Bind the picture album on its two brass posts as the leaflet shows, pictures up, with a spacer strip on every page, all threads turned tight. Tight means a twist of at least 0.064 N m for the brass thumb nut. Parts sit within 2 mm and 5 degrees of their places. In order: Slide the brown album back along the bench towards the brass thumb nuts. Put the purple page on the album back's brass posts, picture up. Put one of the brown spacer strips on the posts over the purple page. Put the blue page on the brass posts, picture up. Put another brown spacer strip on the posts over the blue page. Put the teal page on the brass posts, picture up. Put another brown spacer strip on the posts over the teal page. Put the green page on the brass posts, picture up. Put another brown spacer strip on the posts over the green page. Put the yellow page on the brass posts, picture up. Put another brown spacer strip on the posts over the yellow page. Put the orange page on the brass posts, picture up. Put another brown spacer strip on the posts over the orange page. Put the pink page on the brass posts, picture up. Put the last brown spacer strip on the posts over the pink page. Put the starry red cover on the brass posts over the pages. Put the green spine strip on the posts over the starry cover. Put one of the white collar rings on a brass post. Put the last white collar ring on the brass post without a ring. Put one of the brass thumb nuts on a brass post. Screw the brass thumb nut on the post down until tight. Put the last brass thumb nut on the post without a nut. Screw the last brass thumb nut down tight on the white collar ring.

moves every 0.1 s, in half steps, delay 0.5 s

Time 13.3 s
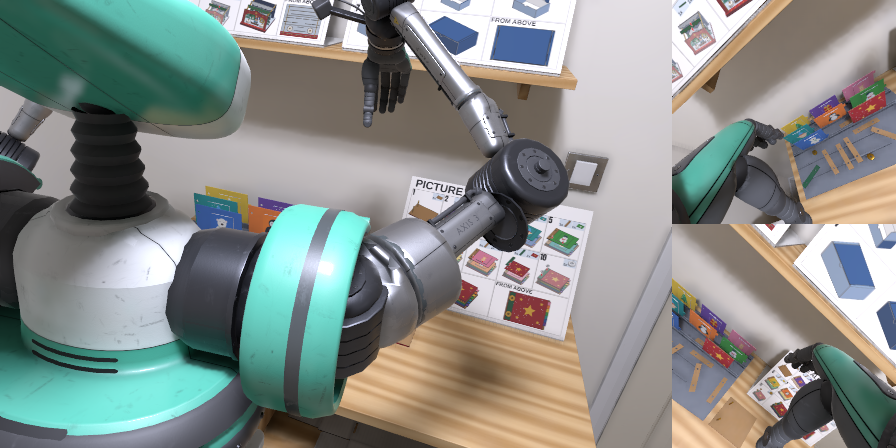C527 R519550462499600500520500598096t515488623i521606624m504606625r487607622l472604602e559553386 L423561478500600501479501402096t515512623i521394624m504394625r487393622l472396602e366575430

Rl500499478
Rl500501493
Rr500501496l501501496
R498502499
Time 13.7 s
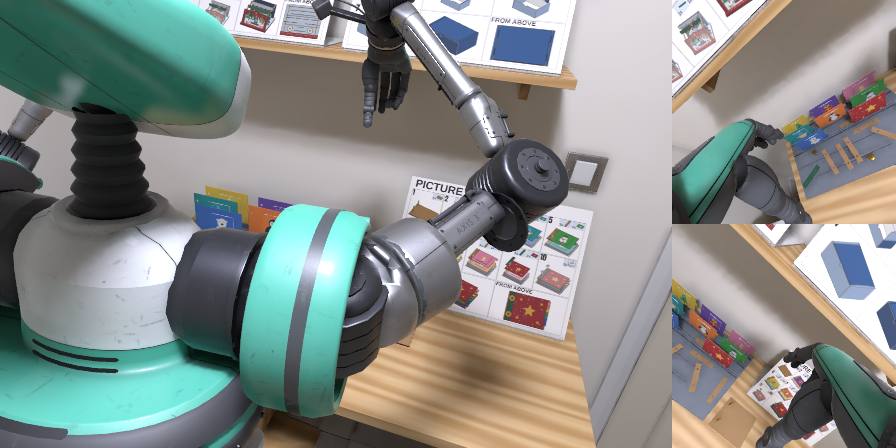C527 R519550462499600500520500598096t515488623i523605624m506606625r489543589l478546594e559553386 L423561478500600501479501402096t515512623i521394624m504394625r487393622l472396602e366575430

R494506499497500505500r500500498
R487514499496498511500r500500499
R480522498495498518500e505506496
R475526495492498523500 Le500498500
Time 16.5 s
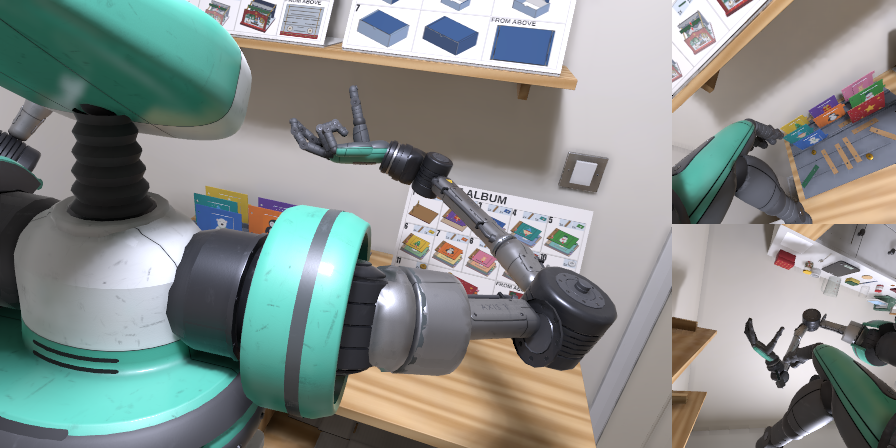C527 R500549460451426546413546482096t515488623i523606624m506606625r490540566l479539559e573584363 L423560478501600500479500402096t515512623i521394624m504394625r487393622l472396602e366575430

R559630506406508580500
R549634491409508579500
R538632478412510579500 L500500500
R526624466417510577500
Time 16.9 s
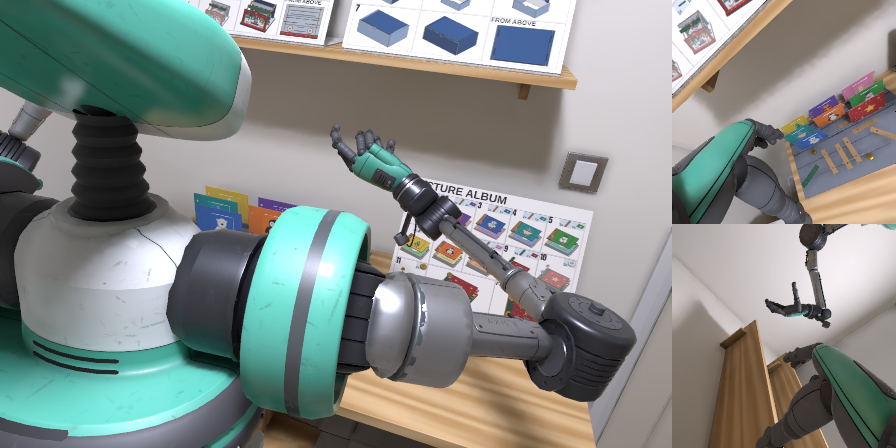C527 R519568473489466593406473479096t515488623i523606624m506606625r490540566l479539559e574587354 L423561478501600500479500402096t515512623i521394624m504394625r487393622l472396602e366575430

R516612459424510574500
R509596455427512571500
R501580454431514569500
R496564454437514566500
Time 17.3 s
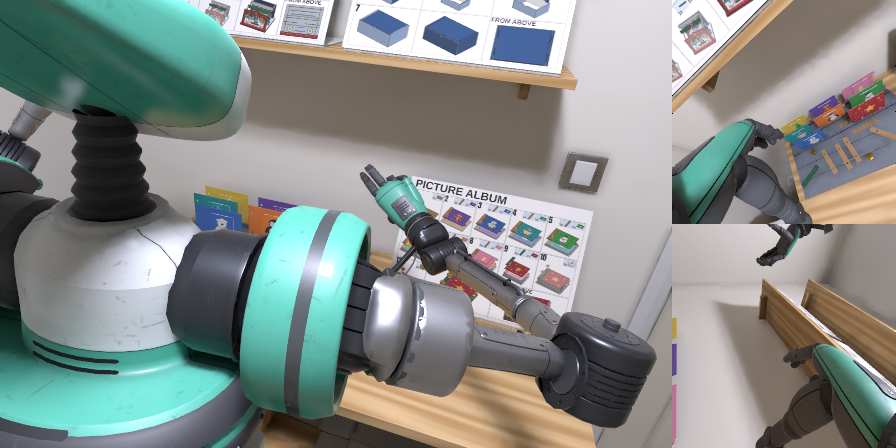C527 R532598474494531595440423521096t515488623i523606624m506606625r490540566l479539559e575587346 L423561478501600500479500402096t515512623i521394624m504394625r487393622l472396602e366575431

R492550454444514562500
R490538457449512558500
R489530462454512552500
R489522466461512545500
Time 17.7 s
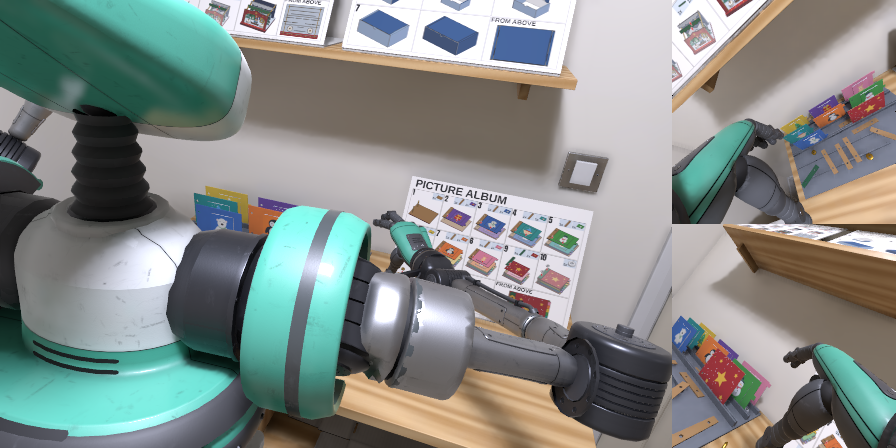C527 R533623464470568567487428568096t515488623i523606624m506606625r490540566l479539559e576585340 L423561478501600500479500402096t515512623i521394624m504394625r487393622l472396602e366575430

R488516473468510537500
R489512478473508531500
R492508482479506525500
R494506485484504516500
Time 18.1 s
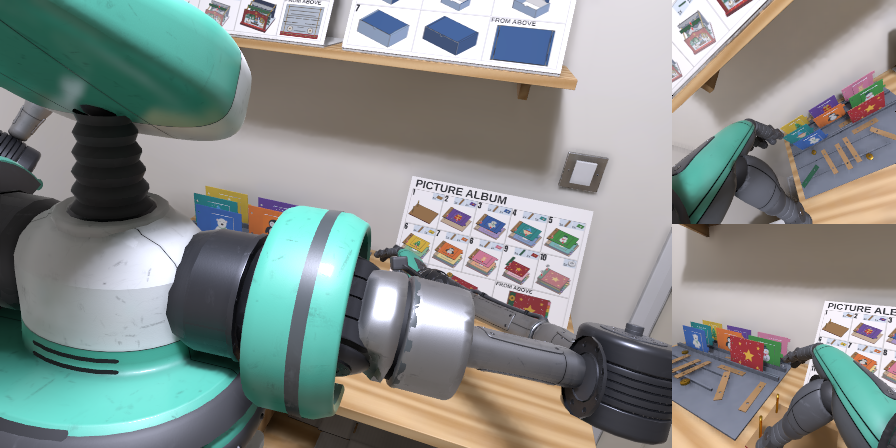C527 R530634454442570541521463591096t515488623i523606624m506606625r490540566l479539559e576582337 L423561478501600500479500402096t515512623i521394624m504394625r487393622l472396602e366575430

R495502493491502508500
R498500496495500504500
hold
hold
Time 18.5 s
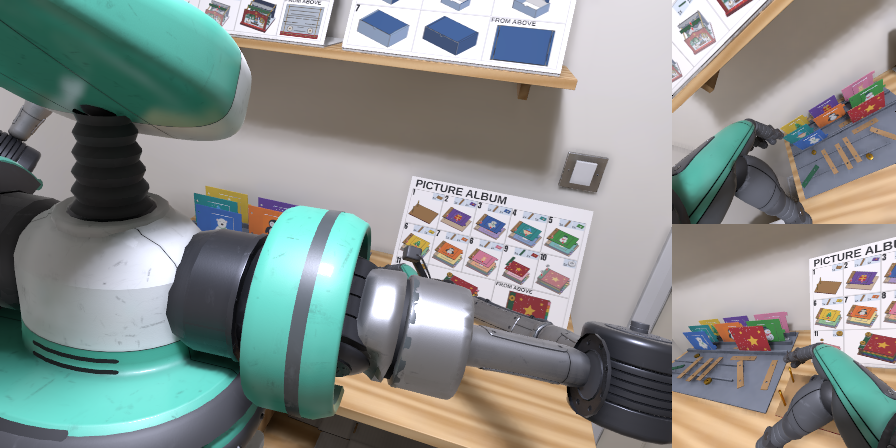C527 R527637448427560531533492594096t515488623i523606624m506606625r490540566l479539559e577580335 L423561478501600500479500402096t515512623i521394624m504394625r487393622l472396602e366575430

R502498501
hold
R502506508
R505514519t500501500i500495501m500498500e496530507
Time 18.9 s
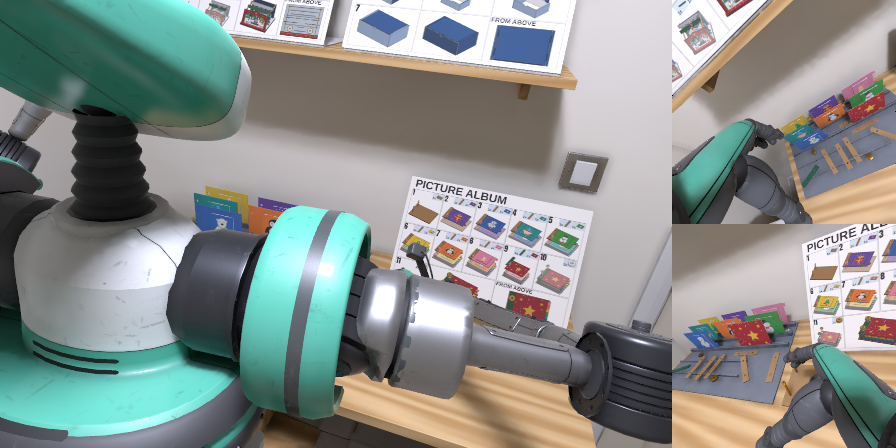C527 R526637446423557528534501594096t515488623i523606624m506606625r490540566l479539559e577579335 L423561478501600500479500402096t515512623i521394624m504394625r487393622l472396602e366575430

R511528538t500505501i500492501m500495500e491554520
R519544552e485568535
R522548563503500499500t500507501m500495500e480572544
R522548563t500503501m500499500
R517538551t500508501i500496500m500497500r500500499
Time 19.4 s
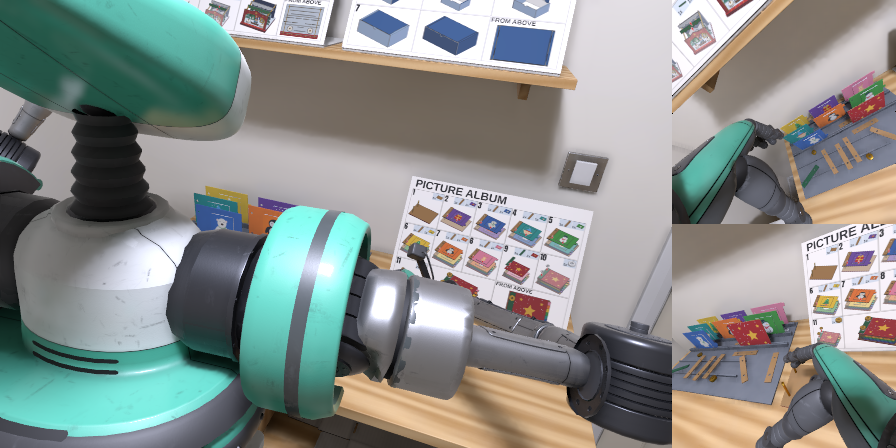C527 R527638448423558528534500594096t515488623i523605624m506606625r490540566l479539559e577580335 L423561478501600500479500402096t515512623i521394624m504394625r487393622l472396602e366575430

R511524534t500501500i500499500m501500500r500500499
R505512516t500504500i500498500m500497500
Rt500497499i501502500m500498500r500500501
hold
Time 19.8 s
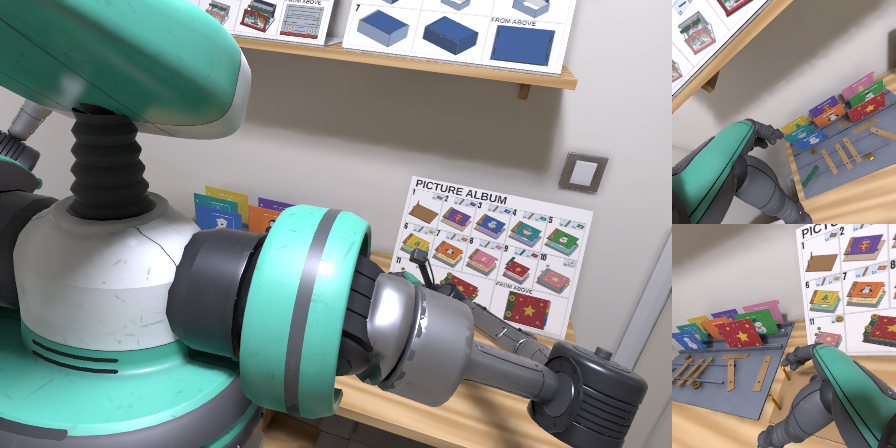C527 R531647459423557528534500594089t515495624i523598625m506600625r490540566l479539559e573594342 L423561478501600500479500402096t515512623i521394624m504394625r487393622l472396602e366575430

R501500498i500502500
Rt500499500
R497504505
R492508509
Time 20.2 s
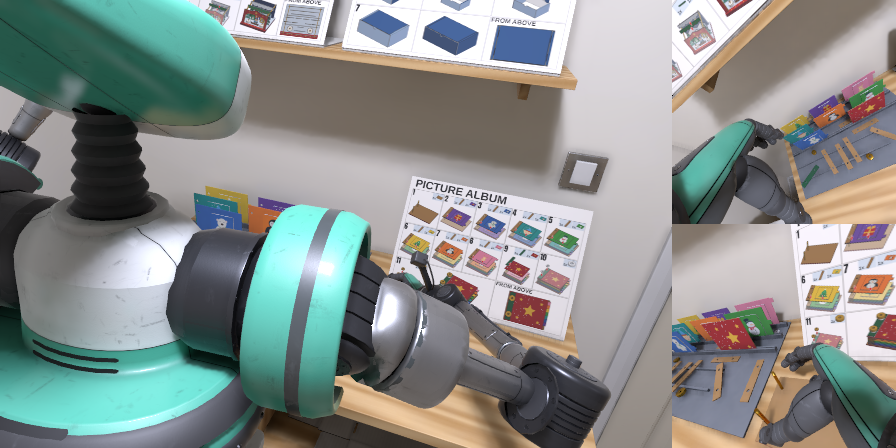C527 R533652466423557528534500594083t515499625i523595625m506598625r490540566l479539559e570602348 L423561478501600500479500402096t515512623i521394624m504394625r487393622l472396602e366575430

R485516514500502500500
R478522519
R474522517
R477522512498500499500
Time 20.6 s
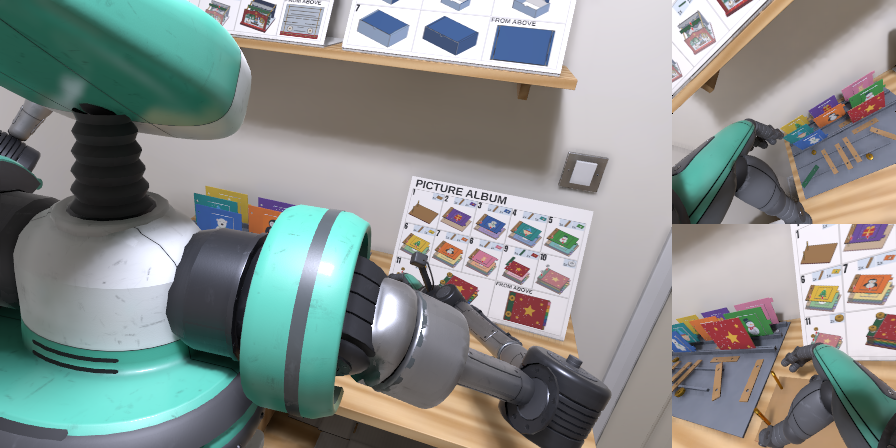C527 R533652466423557529535499594087t515496624i524597625m506597625r490540567l479539559e570602348 L423561478501600500479500402096t515512623i521394624m504394625r487393622l472396602e366575430

R482516508
R488510505t500502500i500498500m500498500
R495506502500502500500t500508500i500493500m500493500
Rt500512500i500488500m500488500
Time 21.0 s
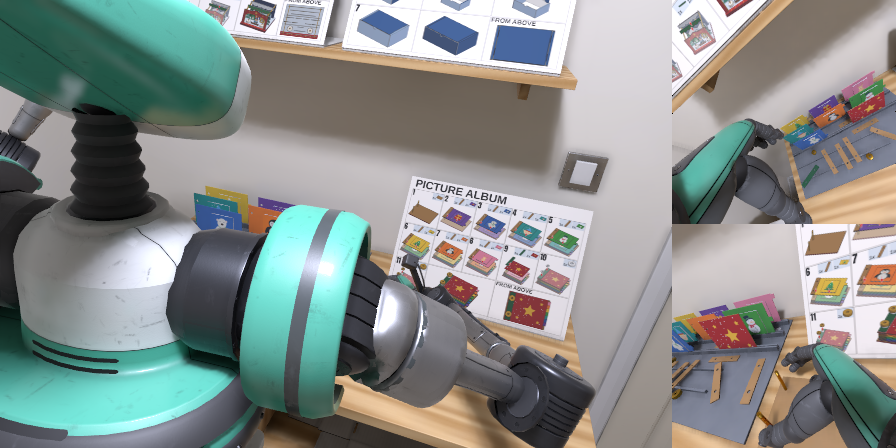C527 R529656469423557529535500594086t515496624i523597625m506597625r490540567l479539559e568605351 L423561478501600500479500402096t515512623i521394624m504394625r487393622l472396602e366575430

Rt500512500i500488500m500488500
Rt500507500i500494500m500493500
Rt500504500i500501500m500499500r500500499
Rt500510500i500499500m500497499r500500497l500500498
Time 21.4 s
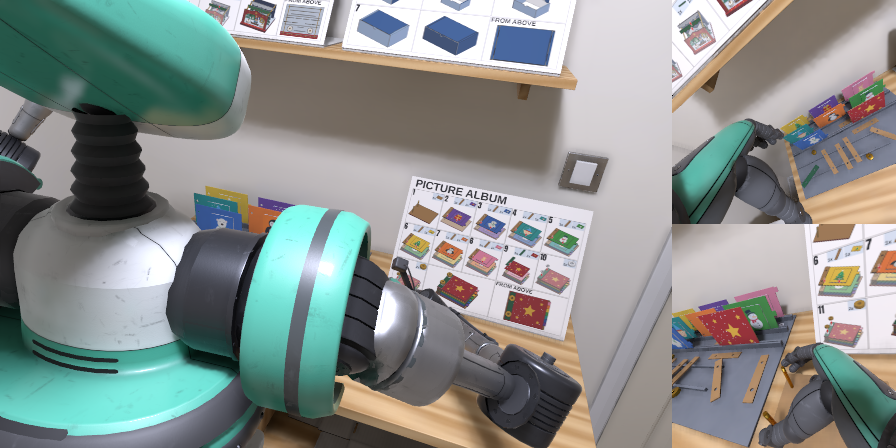C527 R525659471423558529535500594083t515498624i523596625m506596625r490540567l479539559e566607354 L423561478501600500479500402096t515512623i521394624m504394625r487393622l472396602e366575430

Rt501514500i500496500m500494499
Rm500493499r500500497l501500497
R500498500t501514499i500493500m500489499r500500497
R500494500r500500497l501500498
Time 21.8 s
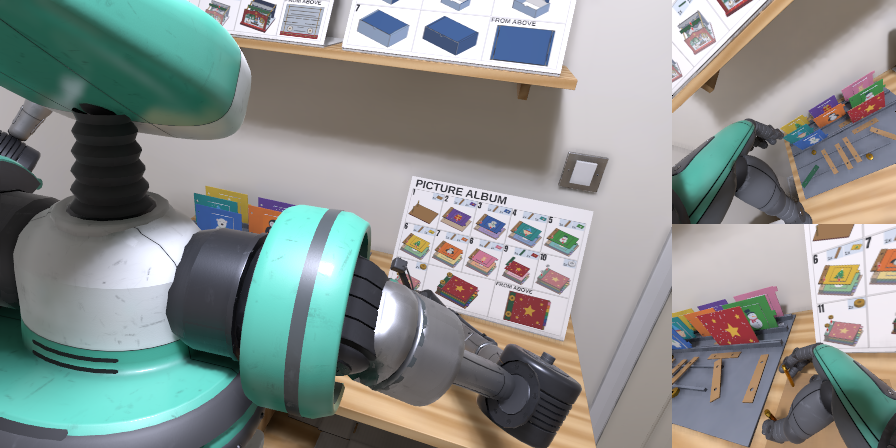C527 R525659471424557529536500593065t515506624i523584625m506587625r490540567l479539559e566607354 L423561478501600500479500402096t515512623i521394624m504394625r487393622l472396602e366575430

R500492500t500514499i499494500r500500497l500500498
R500492500r500500497l500500498
R500494500
Rt501515499r500501498l500501498
hold
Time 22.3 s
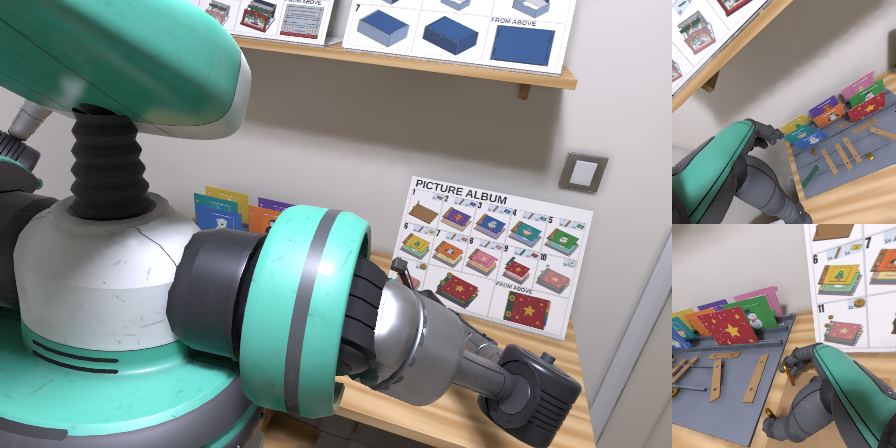C527 R525659471424557529536500593063t515508625i524584625m506588625r490540562l479539556e566607354 L423561478501600500479500402096t515512623i521394624m504394625r487393622l472396602e366575430

hold
R495498488500496500500r499501498l500501499
R491498472500494500500
R485498450502490501500
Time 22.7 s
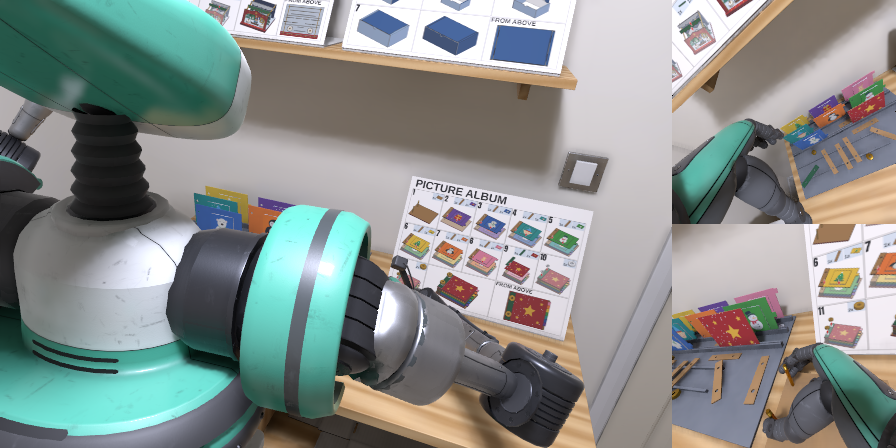C527 R525658471424557529536500593063t515508624i523583625m506587625r491540559l479539554e566606354 L423561478501600500479500402096t515512623i521394624m504394625r487393622l472396602e366575430

R478498433502486501500r500502499l500501499
R473498422500486500500
R471498417500484500500
R469500416499484502500
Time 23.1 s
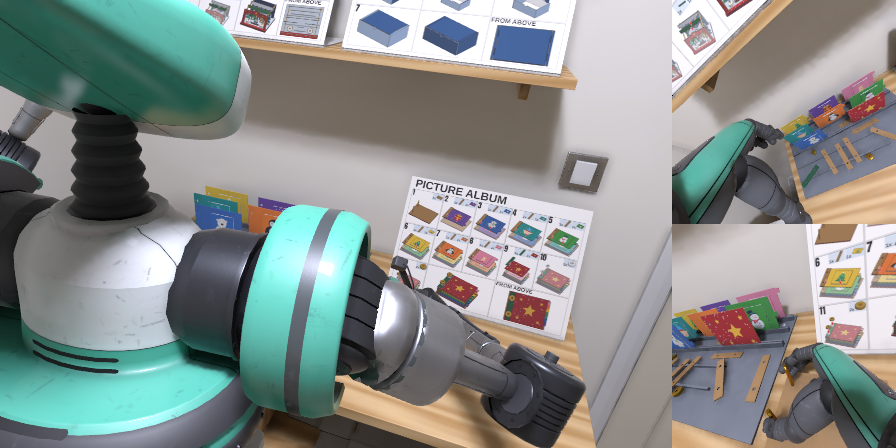C527 R525658469423558528534500594063t515508624i523584625m506587625r490541557l479541552e567606354 L423561478501600500479500402096t515512623i521394624m504394625r487393622l472396602e366575430

R469500416499484502500
R467498424501484503500
R461500434501486503500e505480471
R448500462500490500500e505488496
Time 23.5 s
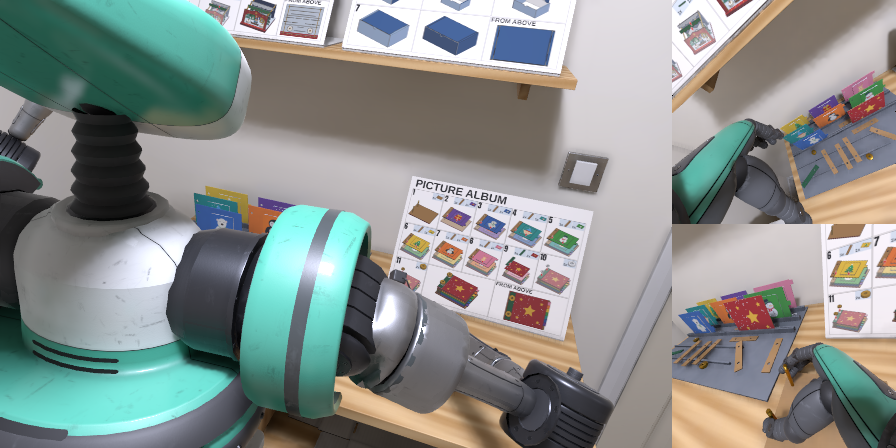C527 R520658454421558521526499597063t515508624i523584625m506587625r490543556l478542551e569604344 L423561478501600500479500402096t515512623i521394624m504394625r487393622l472396602e366575430

R435500489500494500500e503500520
R432500510
R437498517
R441498519e498506547
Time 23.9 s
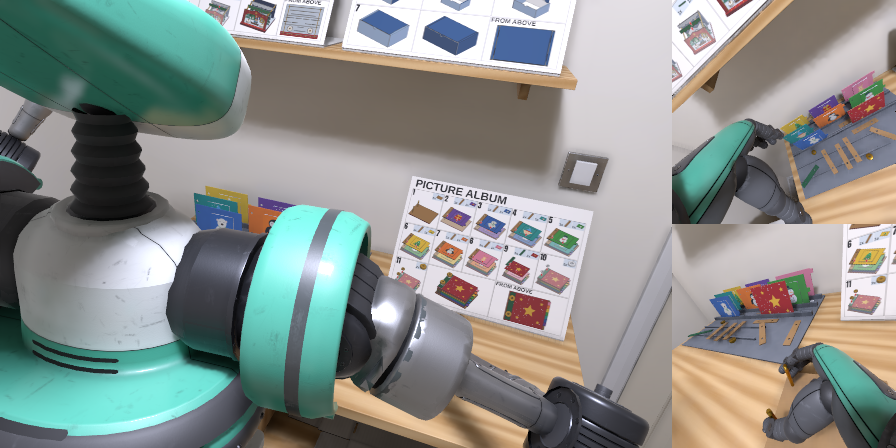C527 R513658437419557513515499599063t515508624i523584625m506587625r490543556l478542551e571599333 L423561478501600500479500402096t515512623i521394624m504394625r487393622l472396602e366575430

R444498517e490520534
R447498516
R449498517
R443500520
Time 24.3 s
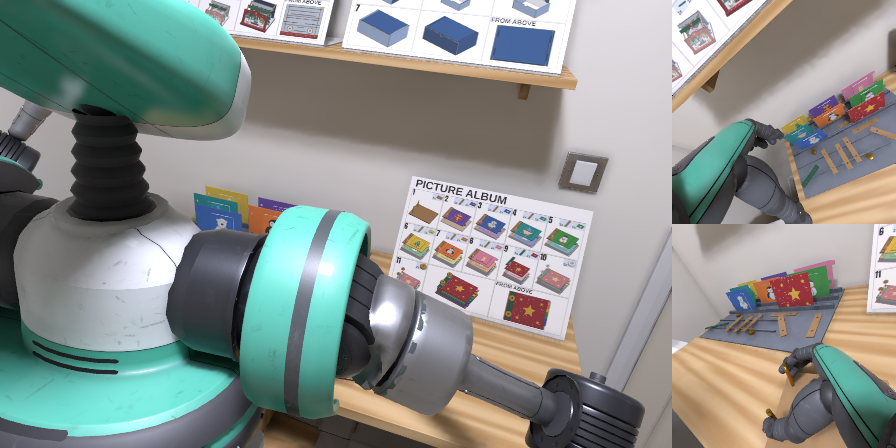C527 R500658435419557510511499599063t515508624i523584625m506587625r490543556l478542551e572598336 L423561478501600500479500402096t515512623i521394624m504394625r487393622l472396602e366575430

R431500525
R433504524
R449506517
R472508509
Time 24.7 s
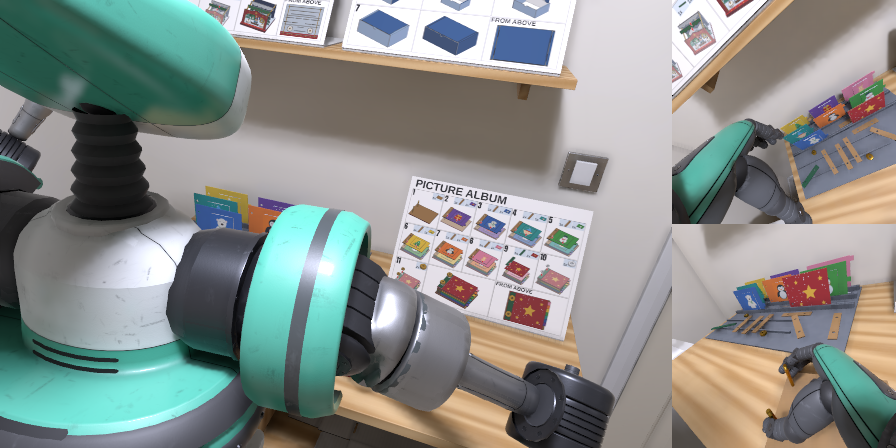C527 R487658439418557509511499599063t515508624i523583625m506587625r490543556l478542551e570603343 L423561478501600500479500402096t515512623i521394624m504394625r487393622l472396602e366575430

R489508503t500514499m500491499
Rt500507500i500498500m500496500
R500502500t500499500i500501500m500500501
Rm500501500
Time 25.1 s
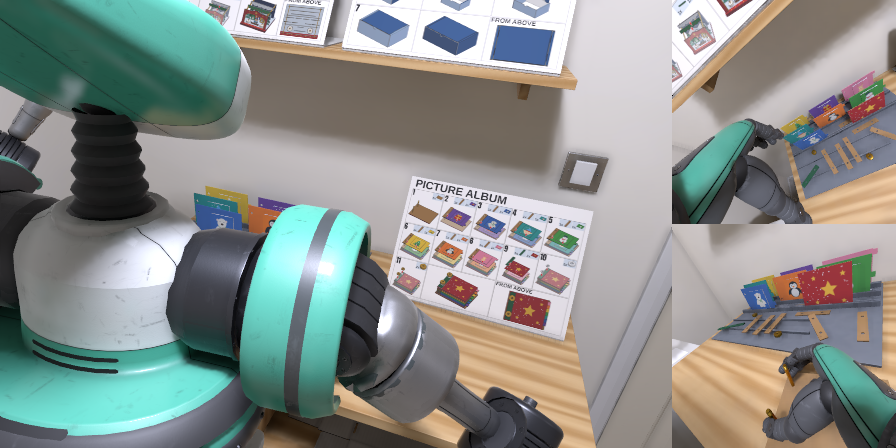C527 R474658444418557509511500599063t515508624i523584625m506587625r490543556l478542551e560617346 L423561478501600500479500402096t515512623i521394624m504394625r487393622l472396602e366575430

R500502500501500498500t500499500i500501500m500502500
Rt500499500i500502500m500502499
R501500498498500499500t500497500i500504500m500503500
Rt500491500i500510500m500508500r500499502l500499501
R500498500i500510500r500498506l501498505
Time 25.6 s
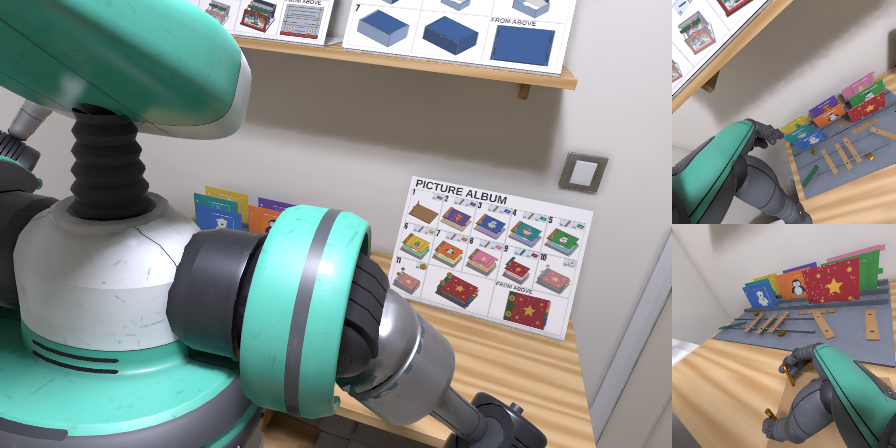C527 R472660445418557509511499599065t515506624i524585625m506588626r490543556l478542551e557621347 L423561478501600500479500402096t515512623i521394624m504394625r487393622l472396602e366575430

Rr500499505l500498504
Rr500499503l501498506
Rr500500502
Rr500500502l501500504
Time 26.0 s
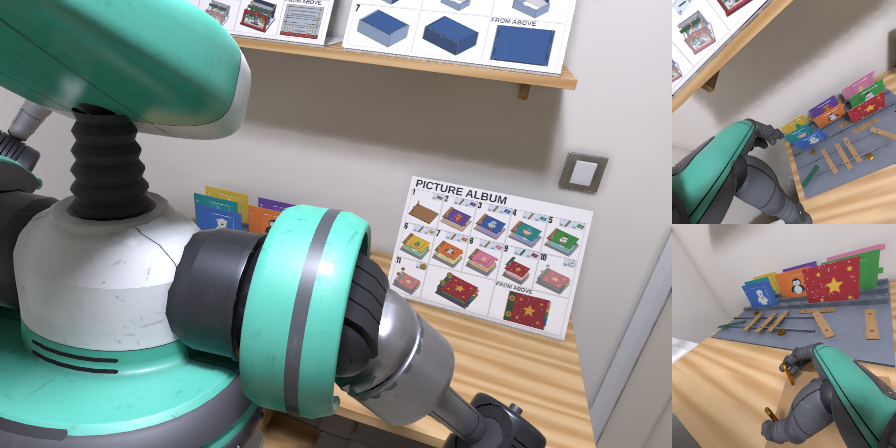C527 R472660444419558509511500599071t515504624i524588626m506591625r490543556l478542551e556621347 L423561478501600500479500402096t515512623i521394624m504394625r487393622l472396602e366575430

Rr500500502l500500502
R503496499r500500502
R510490499r500500502
R520480497r500500502
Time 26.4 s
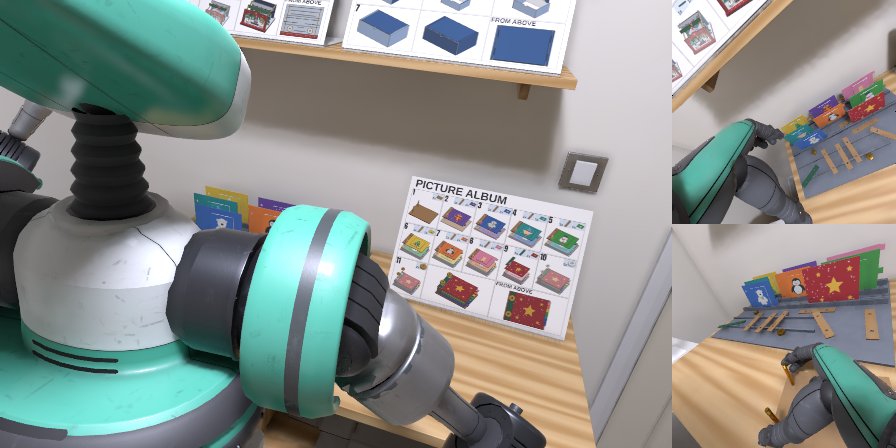C527 R472660444419558509511500599086t515496624i524597626m506597625r490541561l479539557e556621347 L423561478501600500479500402096t515512623i521394624m504394625r487393622l472396602e366575430

R531470497
R537460496
R534452496
R527444497
R517434498
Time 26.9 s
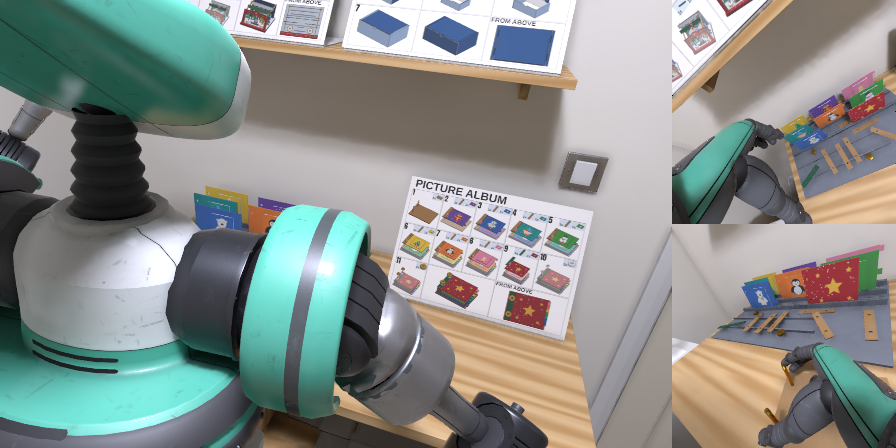C527 R473659444419558509511500599086t515496624i524597626m506597625r490541565l479539560e557620346 L423561478501600500479500402096t515512623i521394624m504394625r487393622l472396602e366575430

R507440499
R502456501
R498474499
hold
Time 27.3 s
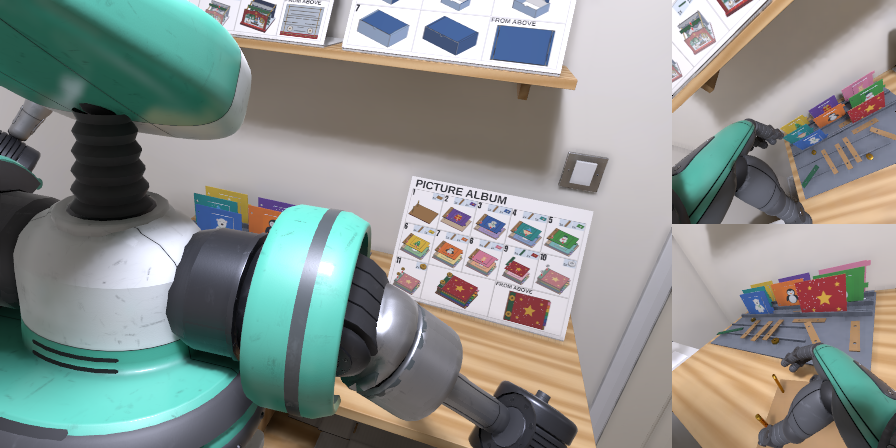C527 R480651444419558509511500599086t515496624i524597626m506597625r490541566l479539560e563613345 L423561478501600500479500402096t515512623i521394624m504394625r487393622l472396602e366575430

hold
hold
B500501497
B498502489
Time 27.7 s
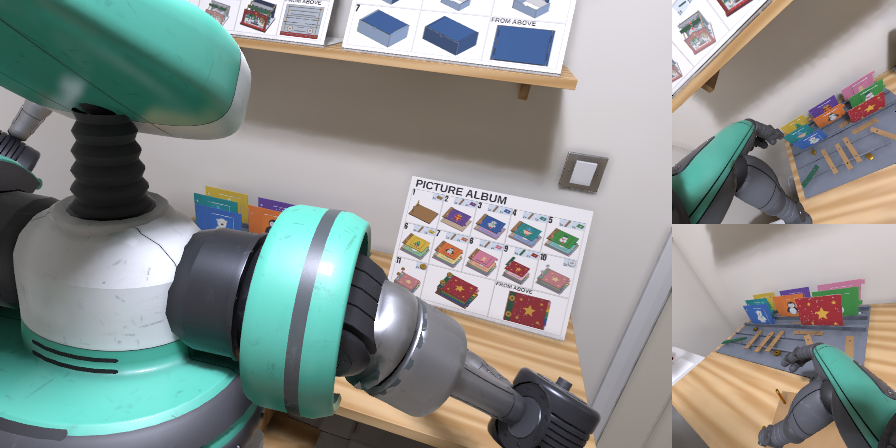C527 R482639443419558509511500599086t515496624i524597626m506597625r490541566l479539560e567608345 L423561478501600500479500402096t515512623i521394624m504394625r487393622l472396602e366575430

B497504478
B495506467
B494508456
B493510447
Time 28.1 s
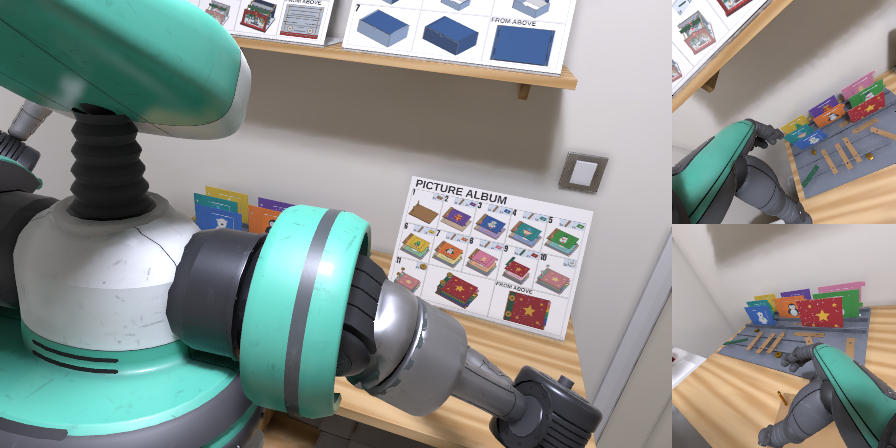C527 R482638443419558509511500599086t515496624i524597626m506597625r490541566l479539560e567607345 L423561478501600500479500402096t515512623i521394624m504394625r487393622l472396602e366575430

B492512439
B491513432
B490514426
B490514422
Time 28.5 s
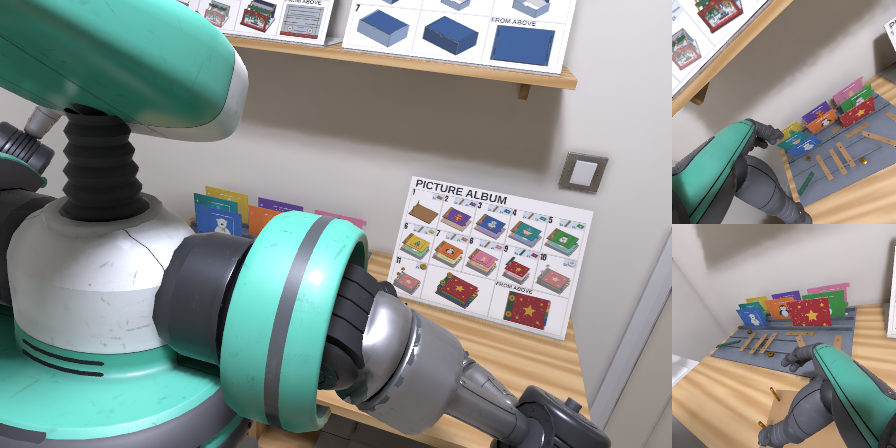C527 R487638439420558515518500598086t515496624i524597626m506597625r490541566l479539560e565607337 L431561479501600500471500404096t515512623i521394624m504394625r487393622l472396602e370575434

B490515420
B490515420
B490515422
B490514425
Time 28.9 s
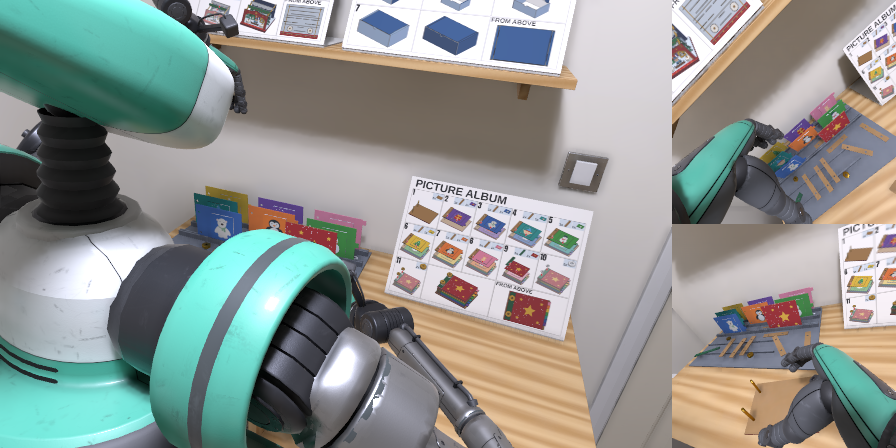C527 R498638428424558530537500593086t515496624i524597626m506597625r490541566l479539560e557607314 L451561477501600500454500411096t515512623i521394624m504394625r487393622l472396602e382575445

B490513429
B491512435
B493511443
B494509452
